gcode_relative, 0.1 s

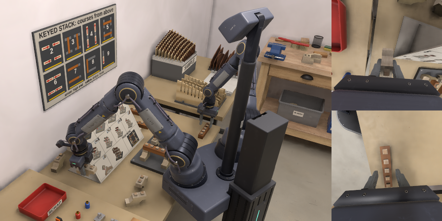R 384 -306 60, 0 0 -100, 91 41 -1, 50. L 361 475 128, 11 -17 -98, 53 -83 20, 29. Base. Camera -668 946 1105, 64 -57 -52, -63 -77 6

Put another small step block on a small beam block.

T2 G91 G1 X-9.6 Y-17.1 Z2.8 A0.8 B0.4 C-0.4 S0.0
